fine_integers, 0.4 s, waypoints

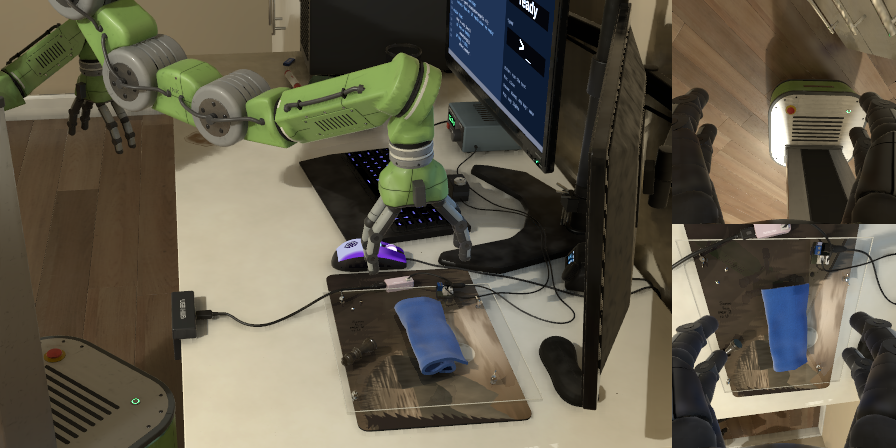R 129 -782 872, 7 -8 -99, 69 -72 11, 115, tips 18 -66 147, 18 66 147, -18 65 147, -18 -66 147. L 369 161 695, 0 0 -100, 0 -100 0, 126, tips 18 74 147, 18 -74 147, -18 -74 147, -18 74 147. Camera -916 -1382 1605, 71 50 -50, 59 -81 2
12923,-78238,87244,28246,11296,568,11549,1836,-6567,14719,1842,6583,14711,-1842,6534,14721,-1842,-6552,14741,36924,16136,69495,-31402,-8,33,12610,1842,7400,14657,1842,-7406,14654,-1842,-7406,14654,-1842,7408,14654

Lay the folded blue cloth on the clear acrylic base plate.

10119,-80362,85609,28041,11215,713,8739,1837,-5504,14646,1842,4646,14638,-1842,4745,14647,-1842,-4755,14663,36886,16103,69468,-31411,-6,22,12610,1842,7400,14657,1842,-7406,14654,-1842,-7406,14654,-1842,7408,14653
